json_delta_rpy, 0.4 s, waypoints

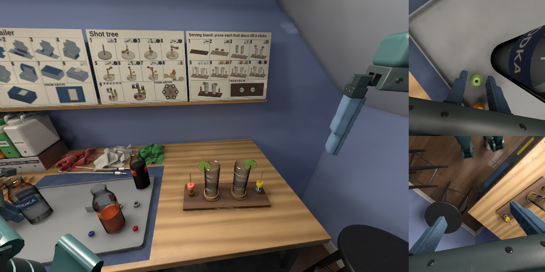R 338 -101 406, 0 0 -100, 0 100 0, 110. L 125 750 30, 25 -5 -97, -20 -98 0, 33. Base. Head 26 29. Camera 111 40 510, 79 38 -48, 43 -90 0

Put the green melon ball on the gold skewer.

{"right": {"position": {"x": -0.1, "y": -0.2, "z": 0.0}}, "left": {"position": {"x": -0.1, "y": -0.2, "z": -6.6}, "rotation": {"roll": 0.1, "pitch": 0.0, "yaw": 0.0}}, "base": {"forward": 0.0, "left": -0.1, "turn_left": 0.0}}
